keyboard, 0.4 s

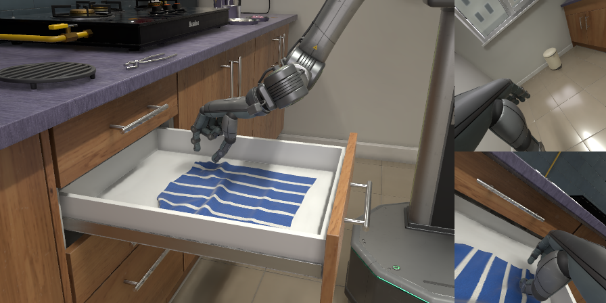R -47 374 996, -32 94 10, -82 -33 47, 20, tips 18 28 148, 18 81 149, 7 52 89, -12 48 79, -25 46 71. L 705 85 401, 0 100 0, 31 0 95, 114, tips 18 13 147, 25 -124 148, 5 -125 149, -15 -125 145, -33 -123 122. Camera 998, 0 35 94, 100 -1 0

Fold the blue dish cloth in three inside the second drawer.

R> a14 r1 s48 i1 q14 l5 x2
